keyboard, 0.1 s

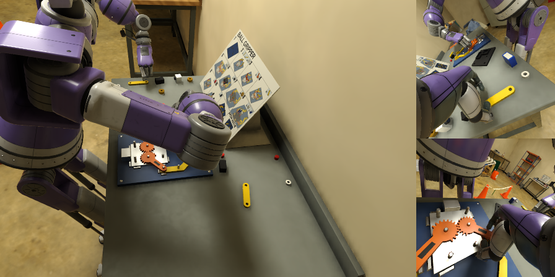R -106 702 693, -8 99 -8, -82 -1 57, 17, tips 18 25 107, 17 69 108, 6 43 74, -10 40 65. L -221 703 1071, 0 100 0, -28 0 96, 17, tips 17 -24 107, 17 -70 107, 6 -44 74, -10 -41 66. Base. Camera 1575, 7 70 71, 100 -10 0

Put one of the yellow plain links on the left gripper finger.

R> d14 r3 s10 e7 middle 0 0 1
